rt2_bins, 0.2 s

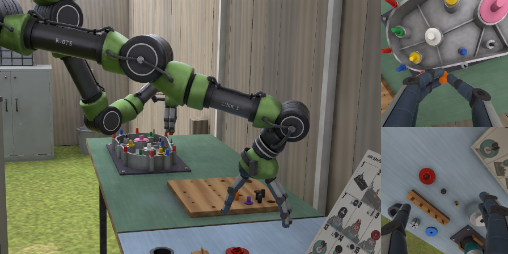R 707 -236 134, 0 -1 -100, 94 -34 0, 126, tips 0 -75 146, 12 74 147, -12 74 147. L 385 650 136, -2 -9 -100, 9 99 -9, 6, tips 0 12 146, 12 -9 147, -12 -12 147. Base. Camera 668 -1392 567, -10 97 -20, 99 11 3

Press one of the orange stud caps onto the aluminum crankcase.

0 128 128 128 128 128 128 0 128 128 128 128 128 128 128 128 128 114 155 126 128 129 141 255 128 128 128 128 128 128 128 128 128 128 128 128
